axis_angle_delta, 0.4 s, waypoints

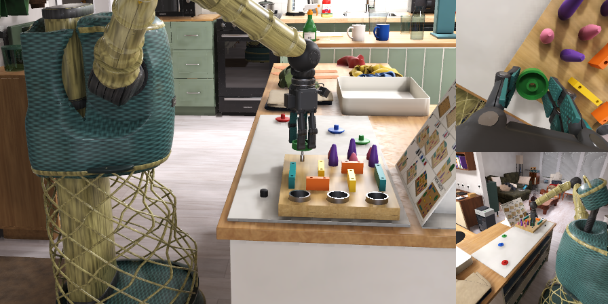R 618 -332 104, 0 0 -100, 33 -95 0, 54. Base. Camera 577 -1916 562, -10 95 -30, 100 10 -2

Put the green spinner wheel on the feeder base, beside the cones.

position: 0.0 0.0 -0.6; rotation: 0.14 -0.98 -0.17 0.1; gripper: 4.5
base: 0.0 0.0 0.0
